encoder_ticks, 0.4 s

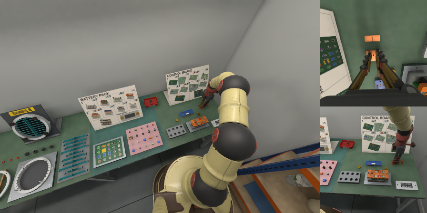R joints 22 34 45 58 0 43 -128, 654 -247 29, 0 0 -100, -96 -27 0, 13. Torso joints 259. Base. Camera 51 184 938, 55 -3 -83, -5 -100 0
2295,2430,2556,2711,2050,2540,596,13,259,0,0,2048

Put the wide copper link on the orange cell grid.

2296,2435,2558,2709,2050,2536,596,13,259,0,0,2048
